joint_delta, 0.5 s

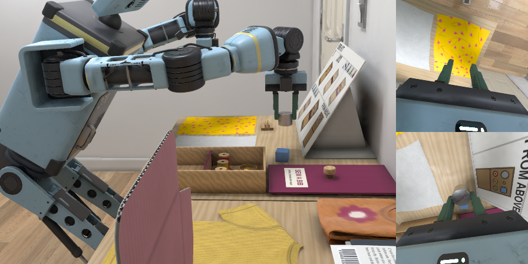R joints 126 15 -82 54 -94 98 -49, 665 -143 108, 0 0 -100, 100 -4 0, 38. L joints 137 40 -81 119 107 -100 82, 420 147 182, 0 0 -100, 0 100 0, 40. Torso joints 306. Base. Camera 575 -1449 467, -12 95 -29, 99 11 -5

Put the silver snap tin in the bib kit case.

R500499500499500500500462 L500501500501500500499500 B500476500
